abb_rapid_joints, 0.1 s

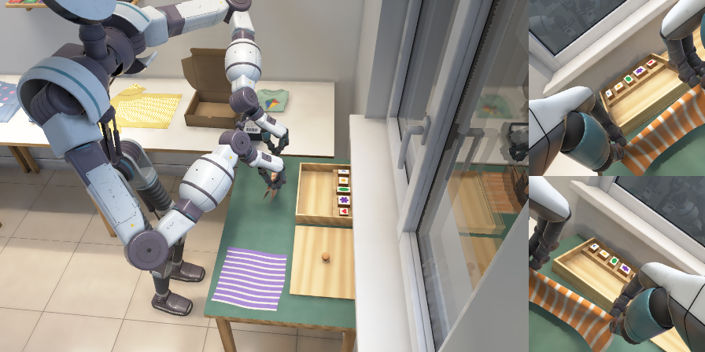R joints 45 29 -61 119 18 -85 56, 553 27 139, -1 2 -100, 98 21 -1, 0, tips 22 55 152, 30 72 154, 6 67 154. L joints 91 58 -118 128 24 -66 96, 529 209 137, 1 2 -100, -100 -5 -1, 0, tips 20 -51 152, 31 -65 155, 5 -61 153. Torso joints 563. Camera 837 -1026 1270, -20 68 -71, 97 23 -5
T_ROB_R: MoveAbsJ [44.8,29.5,-61.2,118.7,17.9,-85.3,55.9], vmax, fine, tool0;
T_ROB_R: g_MoveTo 0.0;
T_ROB_R: Set_thumb [21.6,54.7,152.3];
T_ROB_R: Set_index [29.8,72.0,153.5];
T_ROB_R: Set_middle [5.6,67.1,153.7];
T_ROB_L: MoveAbsJ [91.3,58.2,-117.5,128.3,23.8,-66.2,96.0], vmax, fine, tool0;
T_ROB_L: g_MoveTo 0.0;
T_ROB_L: Set_thumb [19.9,-51.1,152.3];
T_ROB_L: Set_index [30.5,-65.1,155.4];
T_ROB_L: Set_middle [5.1,-61.3,152.8];
Set_torso [562.9];

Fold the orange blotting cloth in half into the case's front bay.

T_ROB_R: MoveAbsJ [45.1,30.7,-60.3,118.3,19.1,-84.0,55.0], vmax, fine, tool0;
T_ROB_R: g_MoveTo 0.1;
T_ROB_R: Set_thumb [25.2,85.0,137.3];
T_ROB_R: Set_index [28.9,54.3,146.7];
T_ROB_R: Set_middle [6.1,57.9,149.3];
T_ROB_L: MoveAbsJ [92.1,56.1,-117.5,127.2,24.8,-66.6,96.6], vmax, fine, tool0;
T_ROB_L: Set_thumb [25.8,-82.0,138.2];
T_ROB_L: Set_index [28.5,-40.6,144.1];
T_ROB_L: Set_middle [6.4,-53.4,148.7];
